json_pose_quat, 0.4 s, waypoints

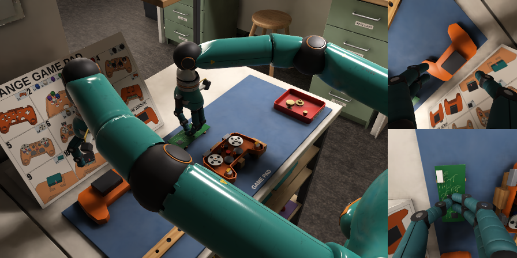R 649 -70 42, 0 0 -100, -100 3 0, 0, tips 0 -8 146, 12 7 146, -12 7 147. L 673 212 116, 0 0 -100, 80 60 0, 88, tips 0 53 146, 12 -52 147, -12 -52 147. Base. Camera 147 525 720, 47 -58 -66, -78 -63 0
{"right": {"position": [0.649, -0.070, 0.042], "rotation": [0.001, 0.696, -0.718, 0.000], "gripper": 0.000, "thumb": [0.000, -0.008, 0.146], "index": [0.012, 0.007, 0.146], "middle": [-0.012, 0.007, 0.147]}, "left": {"position": [0.673, 0.212, 0.116], "rotation": [0.000, -0.449, -0.894, 0.001], "gripper": 0.088, "thumb": [0.000, 0.053, 0.146], "index": [0.012, -0.052, 0.147], "middle": [-0.012, -0.052, 0.147]}, "base": [0.000, 0.000, 0.000]}

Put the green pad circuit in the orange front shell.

{"right": {"position": [0.649, -0.070, 0.050], "thumb": [0.000, -0.005, 0.144], "middle": [-0.012, 0.004, 0.145]}, "left": {"position": [0.673, 0.212, 0.117], "rotation": [0.000, -0.476, -0.880, 0.001]}}
